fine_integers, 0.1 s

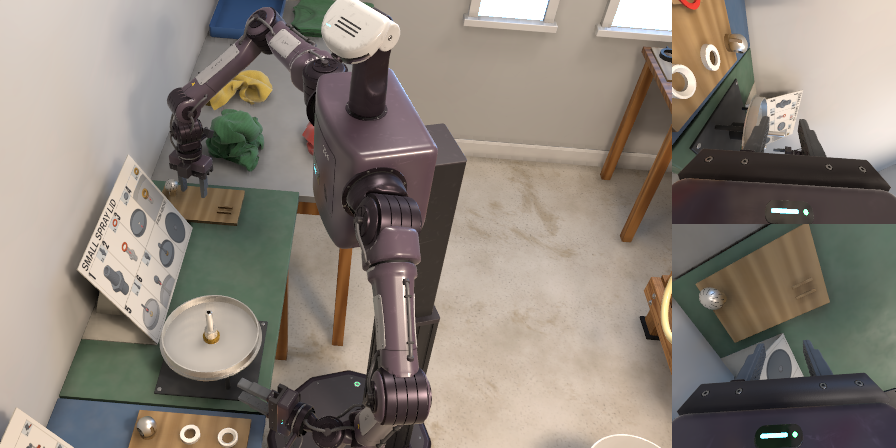R 376 -472 138, 0 1 -100, -80 60 0, 54. L 347 226 161, 74 -67 0, 0 0 100, 41. Base. Camera 440 1072 1476, -22 -69 -69, -97 25 5
37584,-47233,13773,-13967,28104,87,5361,34730,22584,16079,14710,6507,6513,4092,0,0,0

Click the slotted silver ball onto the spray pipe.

37358,-52535,13105,-14348,27950,48,5360,34733,22594,16077,14697,6512,6507,4092,0,0,0
